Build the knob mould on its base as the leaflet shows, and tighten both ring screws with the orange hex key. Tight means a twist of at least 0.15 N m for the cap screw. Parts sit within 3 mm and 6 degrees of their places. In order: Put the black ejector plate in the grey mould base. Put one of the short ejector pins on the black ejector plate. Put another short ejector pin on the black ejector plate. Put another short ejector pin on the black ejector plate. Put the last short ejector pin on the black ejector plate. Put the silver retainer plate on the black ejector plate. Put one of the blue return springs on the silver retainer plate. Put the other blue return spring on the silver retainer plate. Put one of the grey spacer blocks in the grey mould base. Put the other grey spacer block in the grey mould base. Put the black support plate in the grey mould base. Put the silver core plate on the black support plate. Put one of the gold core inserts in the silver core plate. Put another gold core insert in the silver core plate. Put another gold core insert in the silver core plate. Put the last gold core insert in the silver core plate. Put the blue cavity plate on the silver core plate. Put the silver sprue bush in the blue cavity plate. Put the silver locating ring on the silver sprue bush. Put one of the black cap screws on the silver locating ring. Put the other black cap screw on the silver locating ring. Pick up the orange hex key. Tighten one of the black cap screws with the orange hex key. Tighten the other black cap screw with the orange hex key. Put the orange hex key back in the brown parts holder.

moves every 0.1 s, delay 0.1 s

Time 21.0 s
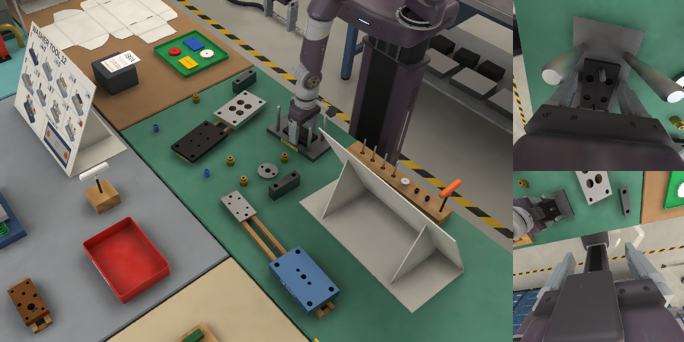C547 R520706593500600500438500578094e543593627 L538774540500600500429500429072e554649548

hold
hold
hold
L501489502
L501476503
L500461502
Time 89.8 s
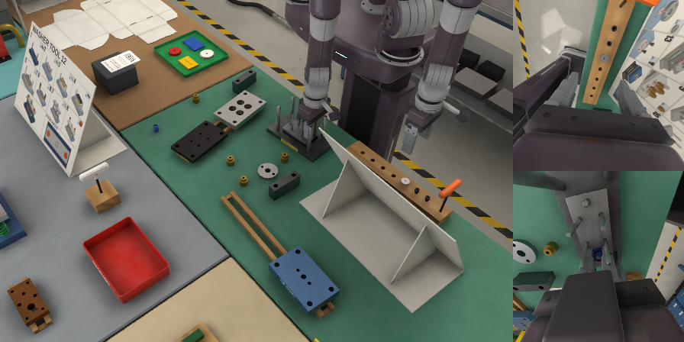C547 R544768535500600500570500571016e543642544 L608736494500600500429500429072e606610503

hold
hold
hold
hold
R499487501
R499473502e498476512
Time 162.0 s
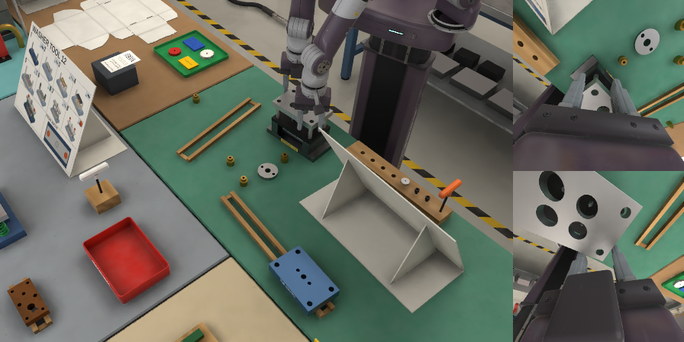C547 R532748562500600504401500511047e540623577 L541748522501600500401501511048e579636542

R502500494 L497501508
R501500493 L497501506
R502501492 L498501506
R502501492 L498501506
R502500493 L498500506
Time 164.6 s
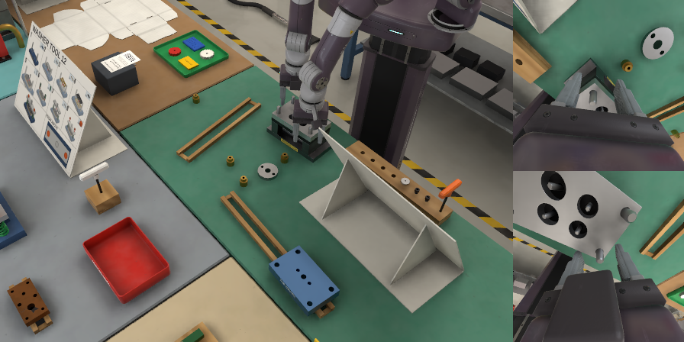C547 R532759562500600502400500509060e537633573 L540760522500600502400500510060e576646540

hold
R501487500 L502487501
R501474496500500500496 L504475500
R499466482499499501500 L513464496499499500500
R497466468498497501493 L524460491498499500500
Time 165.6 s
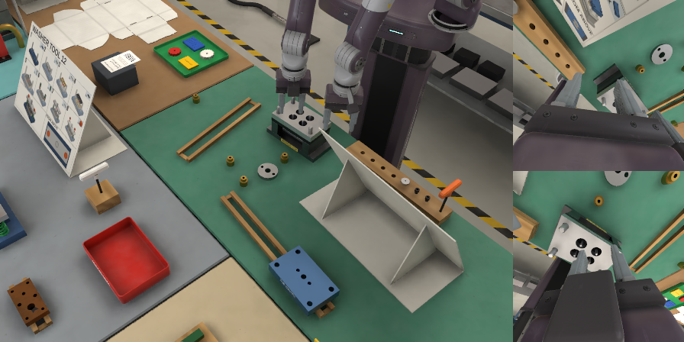C547 R527746534500600501400500500041e540628570 L562741514499600500400499509060e590625538

R492529461499496500500 L551489483
R495533475 L551491484
R497533486498499501500 L548493486
R499526494 L538495490
R499517499499500501503 L526496494
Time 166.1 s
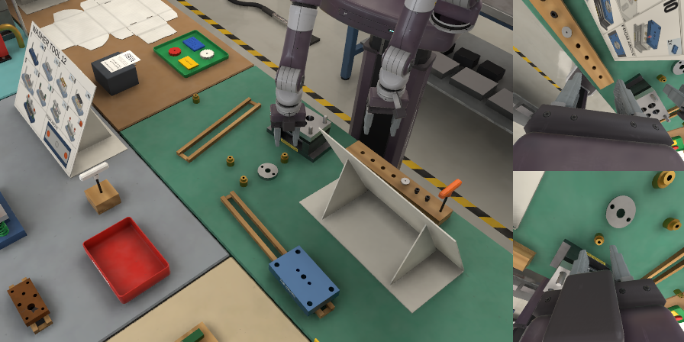C547 R524762518500600501400500495041e539648560 L588737506499600500400499509060e606617532

R500510502 L513497497
R500505502499500500496
L501499501
hold
hold
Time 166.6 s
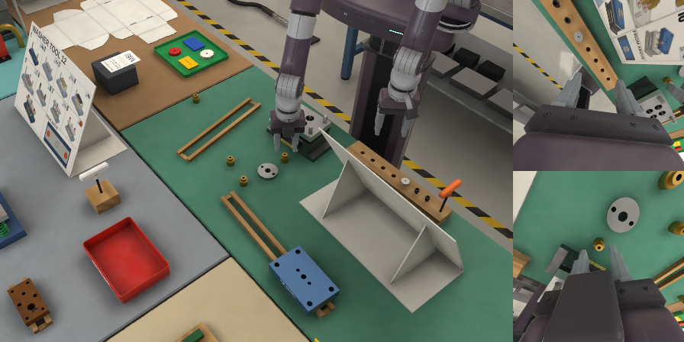C547 R524766518500600500400500495040e538653559 L593736504500600500400500509060e611616530

R501499501
hold
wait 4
R499499502 L499499502
hold
hold
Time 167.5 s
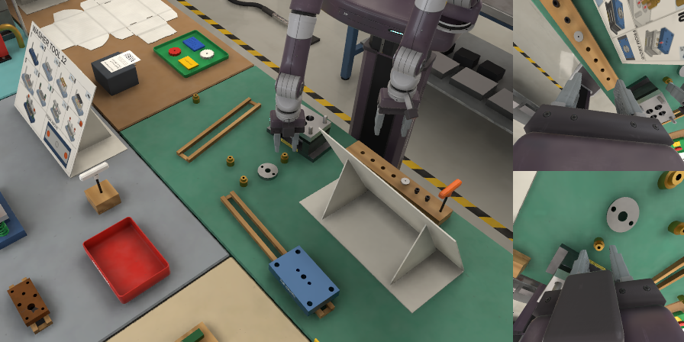C547 R524766519500600500400500495040e538653559 L593736504500600500400500509060e610616530

hold
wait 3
R500510501
R500519501
R500519502
R501513501
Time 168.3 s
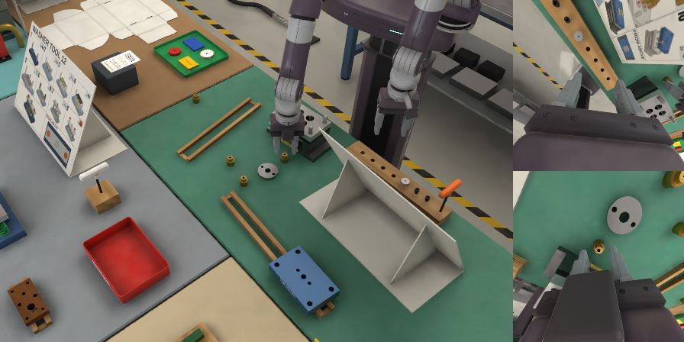C547 R524771519500600500400500495040e538659558 L593736504500600500400500509060e610616531

R501507501
hold
R501500501
hold
hold
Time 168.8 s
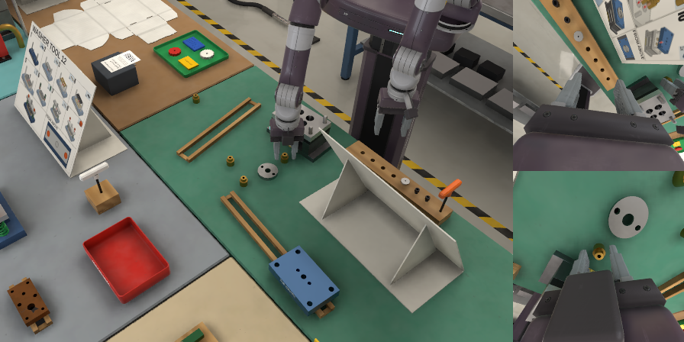C547 R524774519500600500400500495040e538661558 L593736504500600500400500509060e610616531

R500499501500500500460
hold
hold
hold
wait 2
R500489502
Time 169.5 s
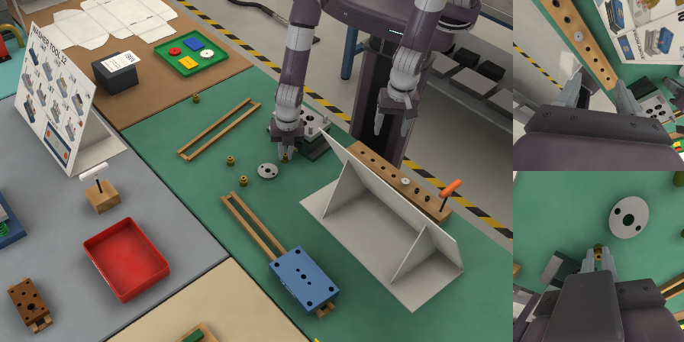C547 R524774519500600500400500495014e538661558 L593736504500600500400500509060e610616531

R500476502
R500463501
R502455503
R507452509
R513455517501501500500
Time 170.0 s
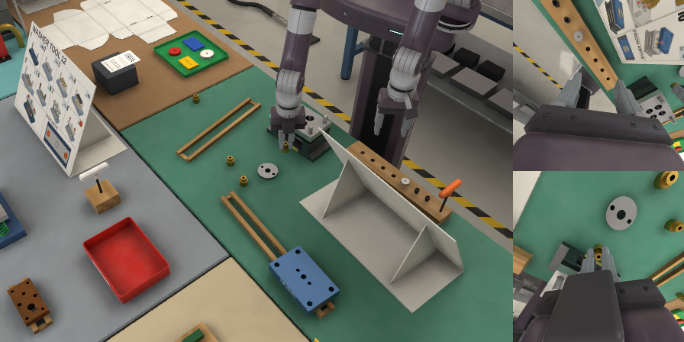C547 R524760519500600499400500495014e539648560 L593736504500600500400500509060e610616531

R521467526501502500500
R527479532501503499500
R526489531501503499500
R520496525
R512502515
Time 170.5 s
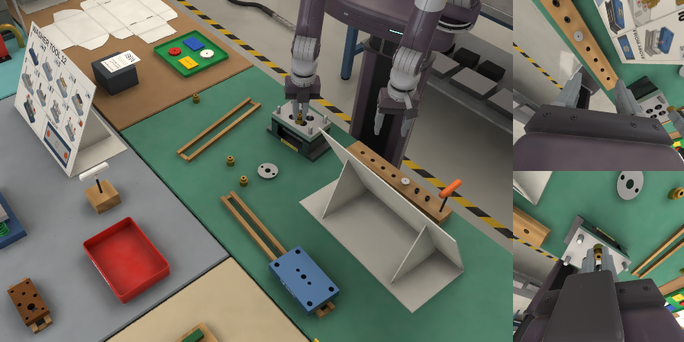C547 R535745532500600499400500499014e545628568 L593736505500600500400500509060e610616530

R506506507
R502506503500501500500
R500503502
R500501502500500500500
hold
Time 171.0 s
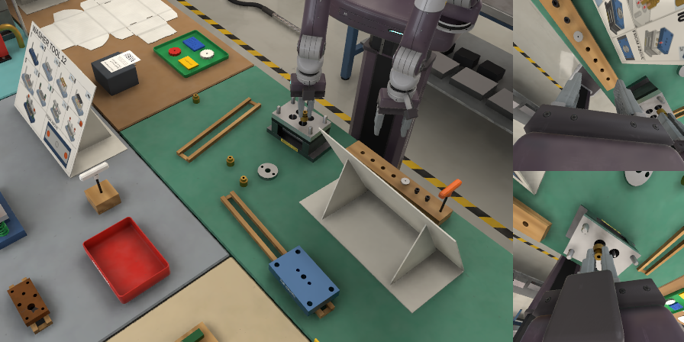C547 R538748536500600500400500500014e547629568 L593736504500600500400500509060e610616530

hold
hold
hold
R499500501
R498501501
hold
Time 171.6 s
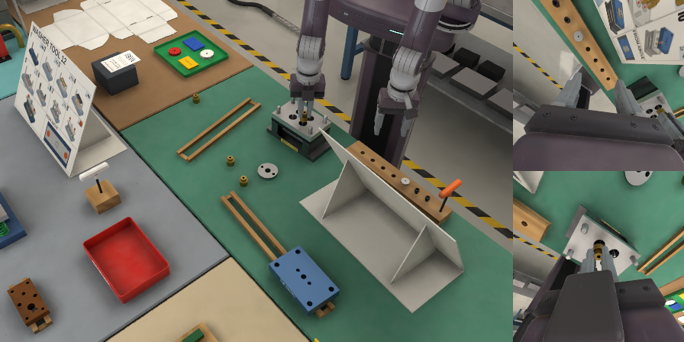C547 R537748536500600500400500500014e546629568 L593736504500600500400500509060e610616530

hold
R500500501
R500501501
R500502501
R500502501
hold
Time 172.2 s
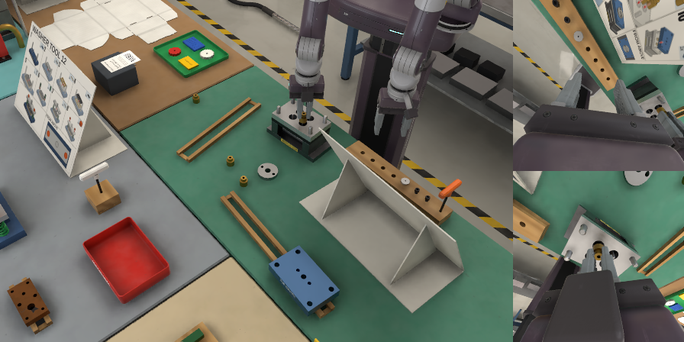C547 R537749536500600500400500500014e546630567 L593736504500600500400500509060e610616530

hold
hold
R500502501500499500500
R500504500
R500504500
R501502501
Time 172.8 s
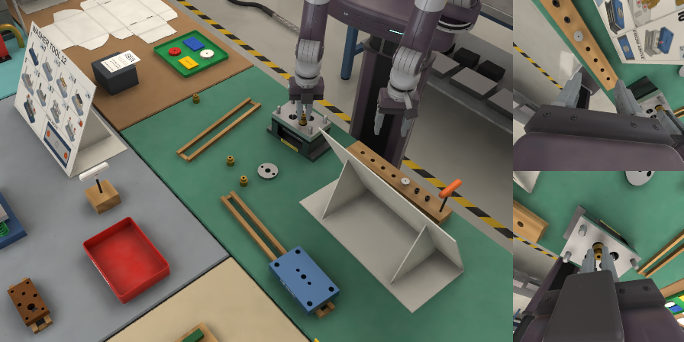C547 R537751536500600500400500499014e546631567 L593736504500600500400500509060e610616530

R501501502
hold
hold
hold
R500500501
R500501501
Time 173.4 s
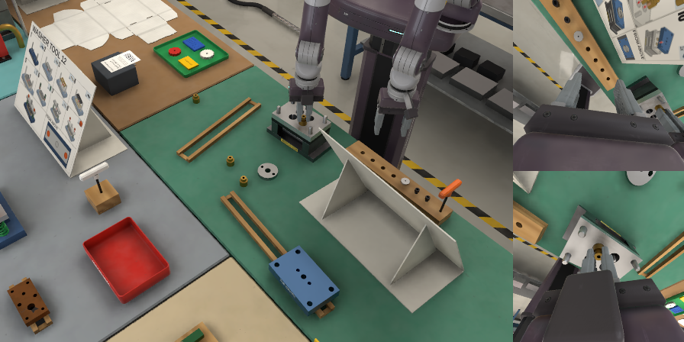C547 R537752536500600500400500499014e546632566 L593736504500600500400500509060e610616530

R500502501
R500502501
R500502501
R500503501
R500504502
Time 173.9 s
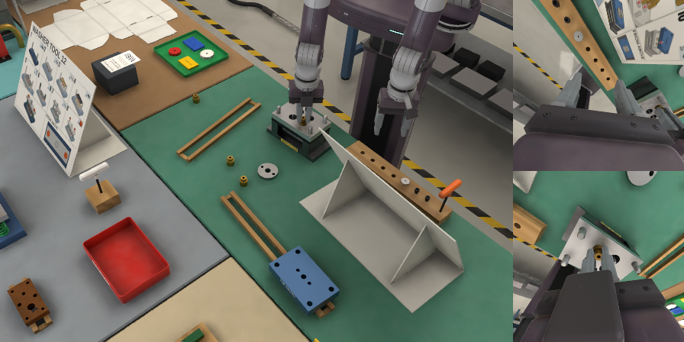C547 R537753536500600500400500499014e546634566 L593736504500600500400500509060e610616530

R501504501
R501503501
R501502501
R501502501
R501502501
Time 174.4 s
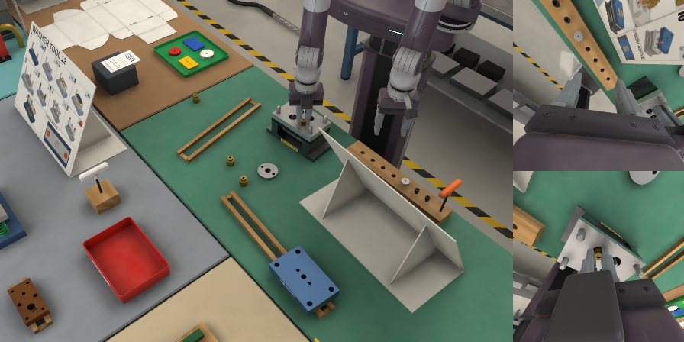C547 R537756536500600500400500499014e546635565 L593736504500600500400500509060e610616530

hold
R500499501
hold
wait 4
R500499501500500500515
hold
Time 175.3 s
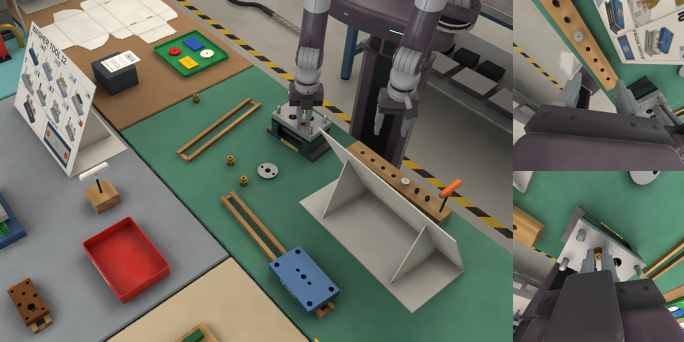C547 R537756536500600500400500499014e546635565 L593736504500600500400500509060e610616530

hold
hold
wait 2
R500489502
R498477503
R491468510500501500500
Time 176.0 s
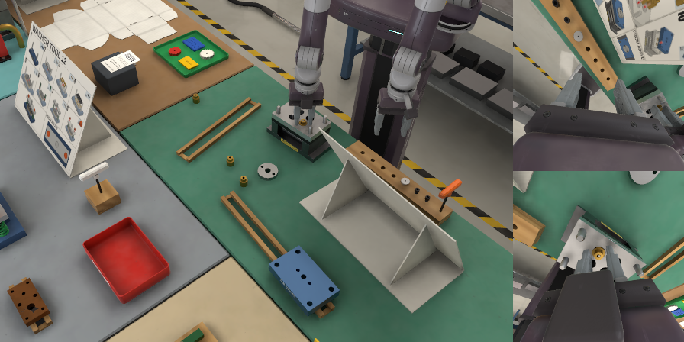C547 R537753536500600500400500499029e546631567 L593736504500600500400500509060e610616530

R482467520500502500505
R471480529500503500500
R464496536500503500500
R462506539501503500500
R463508539501503500500
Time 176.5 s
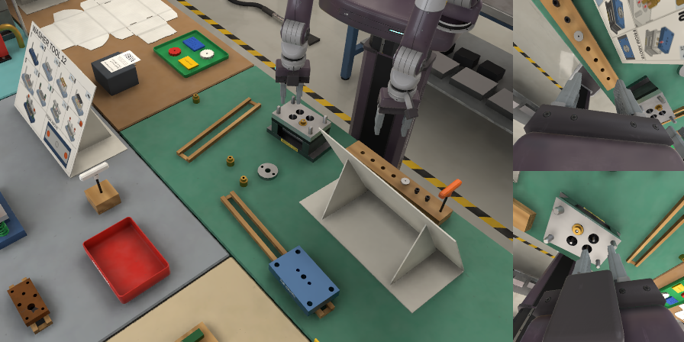C547 R526743547500600499400500502034e538623576 L593736505500600500400500509060e610616530

R463508538501503500500
R462508536500503501500
R462508537500503501500
R462508538501503501504
R461510538501503501500
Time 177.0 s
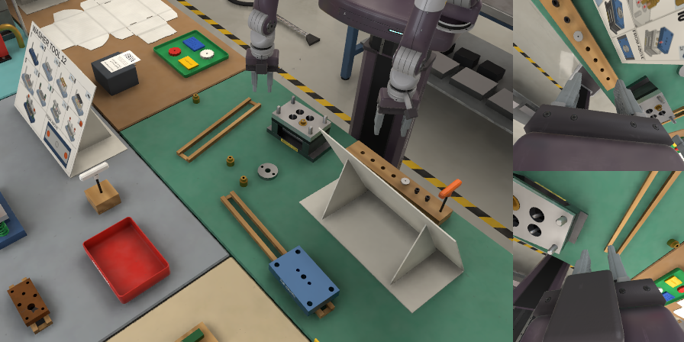C547 R505747566501600499400501508034e522625586 L593736505500600500400500509060e610616530

R461512538501503501500
R462512538501503501500
R463511538500503501500
R464510536500503501500
R465509535501503501500
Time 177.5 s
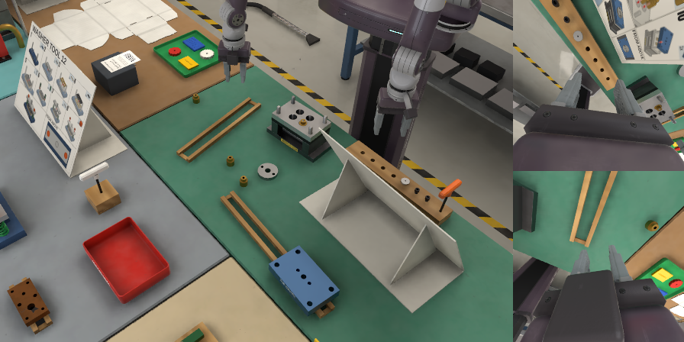C547 R484753586501600499401501513038e507631599 L592736505500600500400500509060e610616530

R463509537501503501500
R463509538501503501504
R463509537501503501500
R465507533501503501497
R474505525
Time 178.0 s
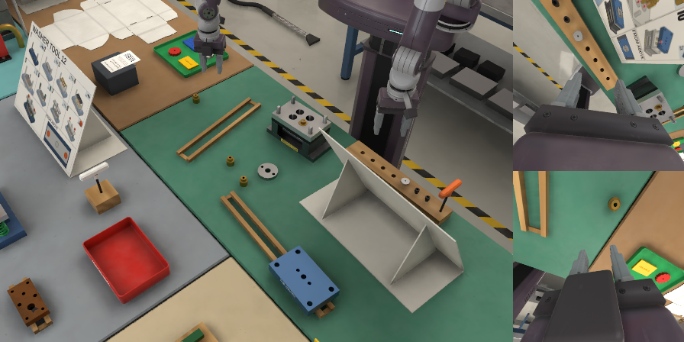C547 R463759604501600499402501519042e496640613 L592736505500600500400500509060e610616530

R483503517500501501500
R493501509500501501500
hold
hold
R501499500
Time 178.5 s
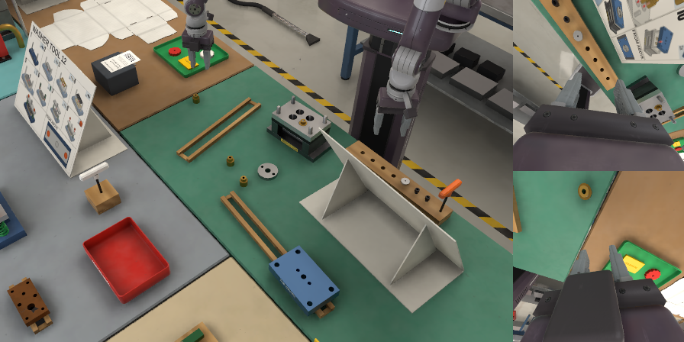C547 R455760612501600499402501521039e492645619 L592736505500600500400500509060e610616530

hold
hold
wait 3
R502498499
hold
R502499500
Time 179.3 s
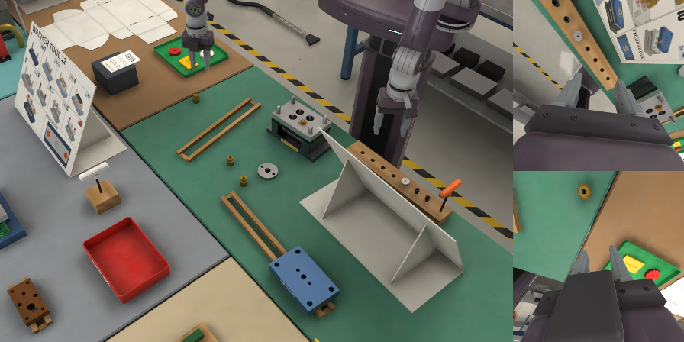C547 R455760612500600500402500521039e492644618 L592736505500600500400500509060e610616530

hold
hold
B501500500
B509504500
B522510500
B535516500
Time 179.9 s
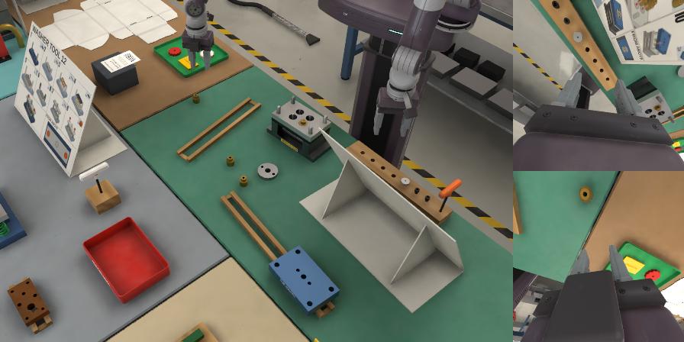C547 R455760610500600499402500521039e492644617 L592735503500600499400500509060e610616529

B541519500
B540518500
B531514500
B517508500
hold
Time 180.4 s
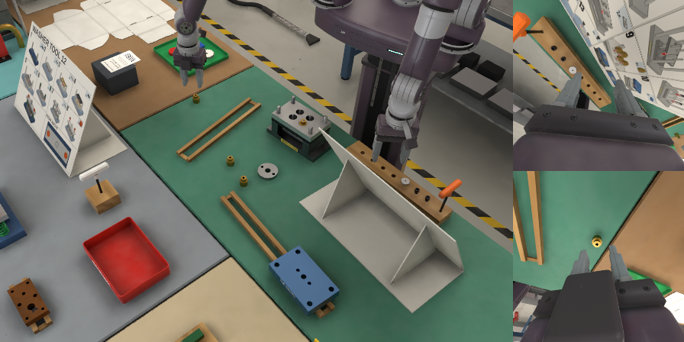C547 R450761587501600500402500521039e488644596 L587737479500600501400500509060e606616508

hold
hold
hold
hold
hold
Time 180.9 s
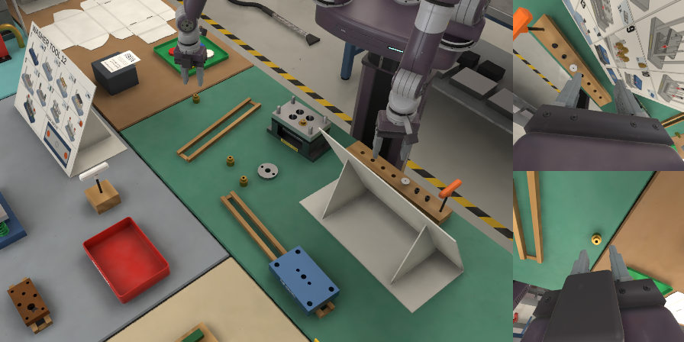C547 R450761588500600500402500521039e488645595 L588736481500600500400500509060e606616507

hold
hold
hold
hold
hold
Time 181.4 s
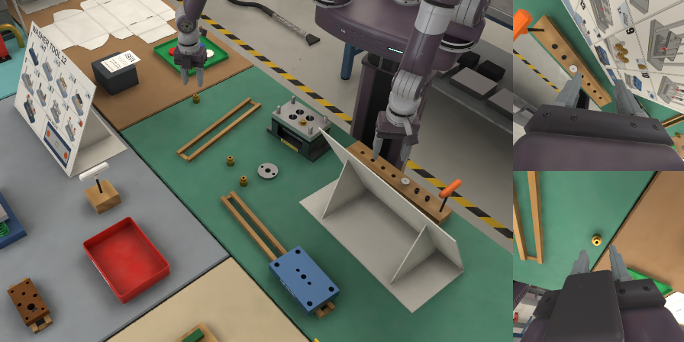C547 R450760589500600499402500521039e488644595 L588736481500600500400500509060e606616507

hold
hold
hold
hold
hold
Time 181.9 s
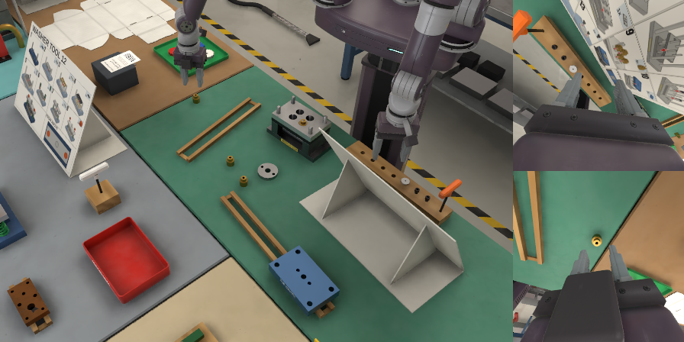C547 R450760588500600499402500521039e488644595 L588736481500600500400500509060e606616507

hold
L502500499
hold
hold
hold
R503506500
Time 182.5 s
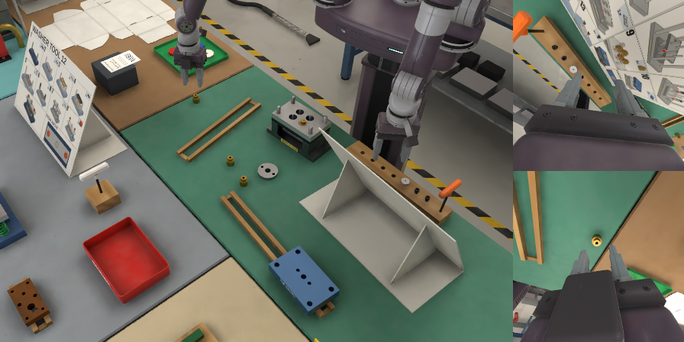C547 R450761588500600500402500521039e488644595 L588736481500600500400500509060e606616507

R504513500
R503513500
R502508500
R502505501
R501502501
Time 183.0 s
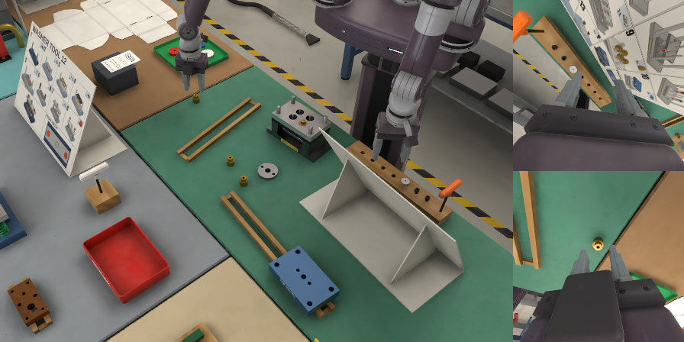C547 R451766588500600500402501521039e487649595 L588736481500600500400500509060e606616507

R501500500
hold
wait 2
R502507500
R502514499
R501515499
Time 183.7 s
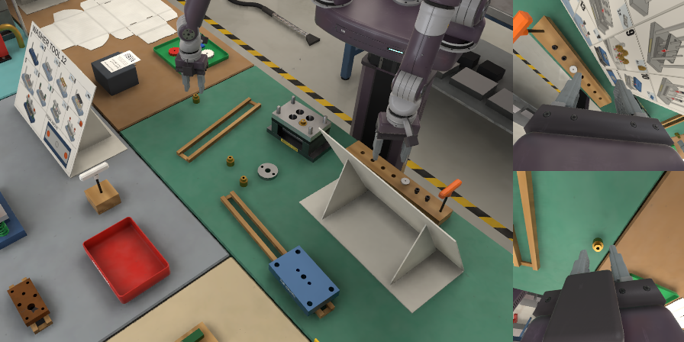C547 R451769588501600500402501521039e486652594 L588736481500600500400500509060e606616507

R501511500
R501506500
R501502500
R501500500
hold
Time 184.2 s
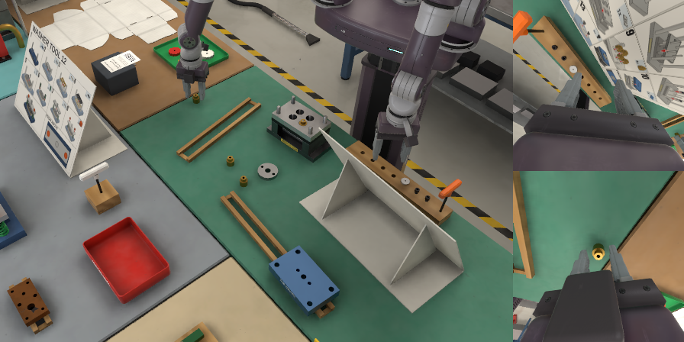C547 R451774588500600500402501521039e486656594 L588736481500600500400500509060e606616507

R501499500500500501461
hold
R502499500
hold
hold
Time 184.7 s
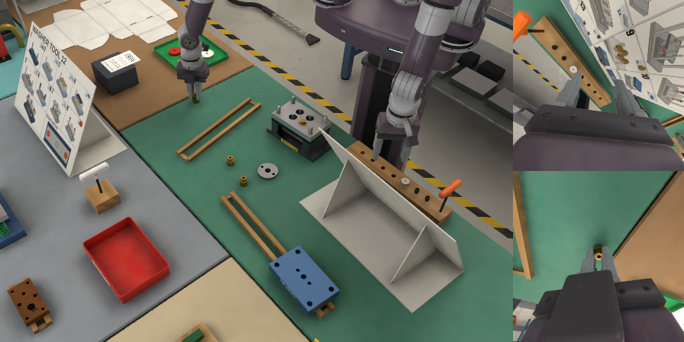C547 R451774588500600500402500521015e486656594 L588736481500600500400500509060e606616507

hold
R507492497
R514484492
R525480485
R536480479500500499500
R543478477500501499500
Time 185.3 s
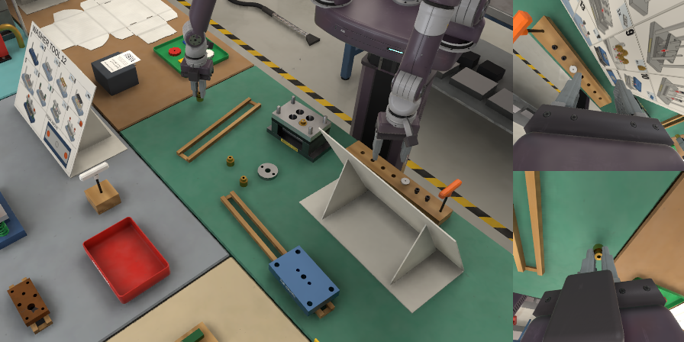C547 R459768583499600500402499521015e490646589 L588736481500600500400500509060e606616507

R545477477 L502499500
R544477475
R543479473
R544480473500501499500
R543481474
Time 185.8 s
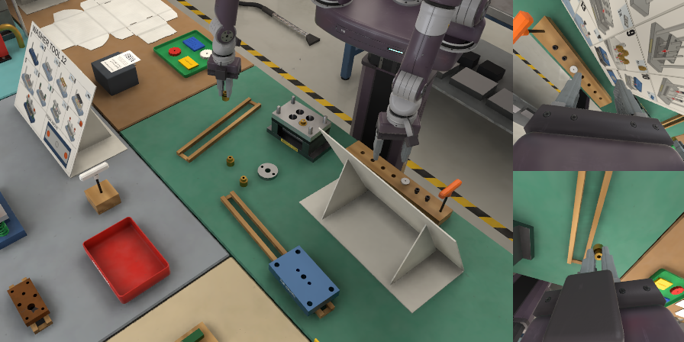C547 R480758571499600500402499522015e500634580 L588736481500600500400500509060e606616507

R543480475
R543478476499501499500
R543478477
R542480477
R542480476500501499500
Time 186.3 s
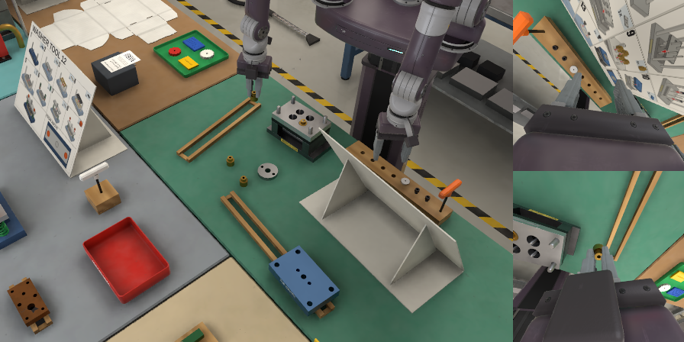C547 R503747558499600500403499524015e517622570 L588736481500600500400500509060e606616507

R543480475
R542485475
R539494477
R529509483
R518520490
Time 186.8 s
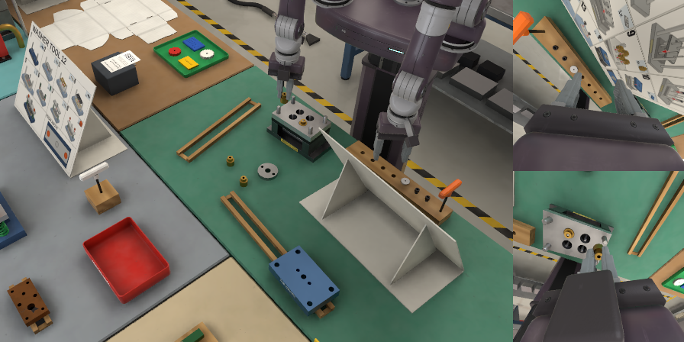C547 R526740544499600500403499524015e536616560 L588736481500600500400500509060e606616507

R509519495499501499500
R504512499
R501507500
R501504501
hold
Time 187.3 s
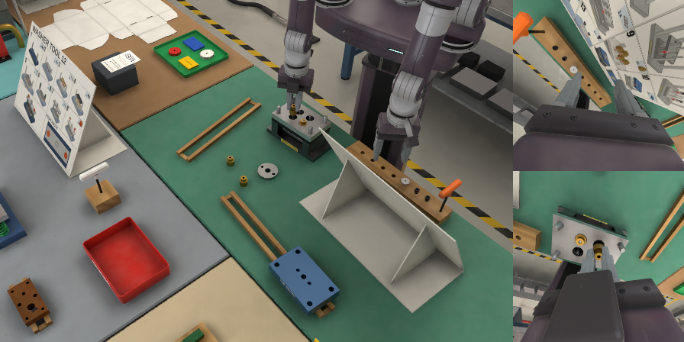C547 R530747542500600500403500525015e536621556 L588736481500600500400500509060e606616507

R501499501
hold
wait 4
R500500502
hold
hold
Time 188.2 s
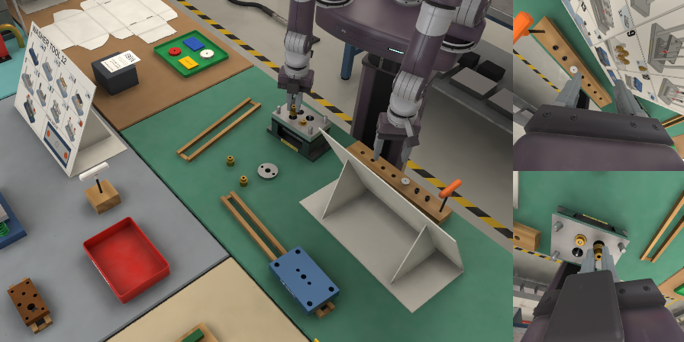C547 R530748543500600500403500525015e536622556 L588736481500600500400500509060e606616507

R500499501
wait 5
R500499500
R500500499
R500501499
R501502500
R501502501
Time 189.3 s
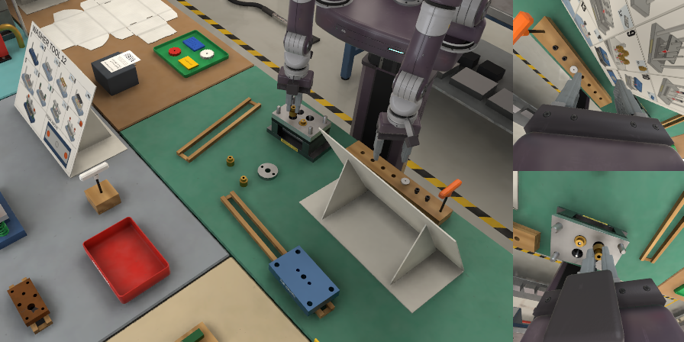C547 R530748542500600500403500525015e536623555 L588736481500600500400500509060e606616507

R501503502
hold
hold
R500501502
R500499502
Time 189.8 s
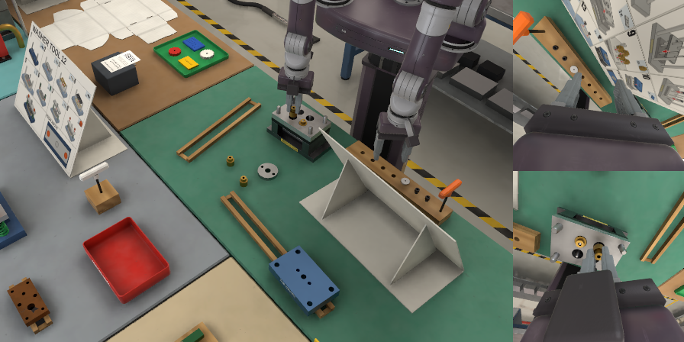C547 R530749542500600499403500525015e536623555 L588736481500600500400500509060e606616507

R500498502
hold
hold
hold
hold
